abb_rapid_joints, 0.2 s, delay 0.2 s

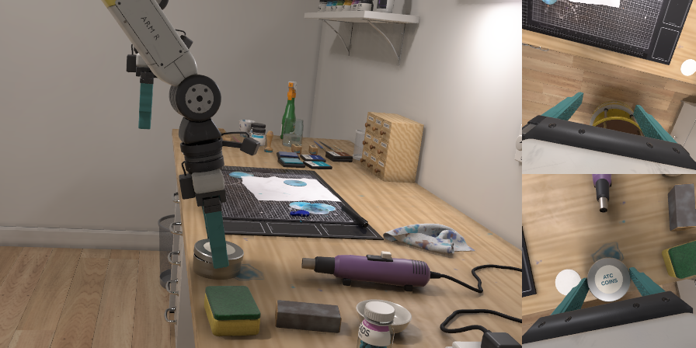R joints 1 54 -4 88 -15 26 9, 725 -189 787, 21 -3 -98, 0 -100 3, 88. L joints -5 30 -10 104 -6 46 0, 589 197 941, 0 0 -100, 0 -100 0, 110. Camera 607 -1162 1158, 18 96 -23, 98 -16 9
T_ROB_R: MoveAbsJ [0.6,53.7,-4.3,87.6,-14.5,26.3,8.6], vmax, fine, tool0;
T_ROB_R: g_MoveTo 88.0;
T_ROB_L: MoveAbsJ [-5.2,29.5,-10.4,103.8,-5.6,46.4,-0.1], vmax, fine, tool0;
T_ROB_L: g_MoveTo 110.0;

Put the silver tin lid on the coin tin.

T_ROB_R: MoveAbsJ [0.5,53.6,-4.4,88.0,-14.5,25.9,8.7], vmax, fine, tool0;
T_ROB_R: g_MoveTo 66.0;
